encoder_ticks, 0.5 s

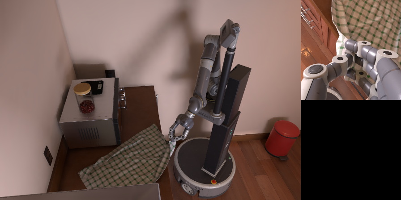R joints -56 10 47 129 116 -28 -20, 33 549 1050, 17 60 -78, 96 8 27, 0, tips 0 -6 176, 30 -2 175, 0 14 181, -30 0 175. Torso joints 754. Camera -479 1373 2166, 50 -58 -64, -77 -64 -1
1408,2158,2585,3512,3366,1727,1822,0,0,-6,176,30,-2,175,0,14,181,-30,0,175,754

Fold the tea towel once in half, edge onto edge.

1444,2116,2575,3498,3539,1676,1870,0,0,6,170,30,-2,175,0,0,175,-30,-1,175,754
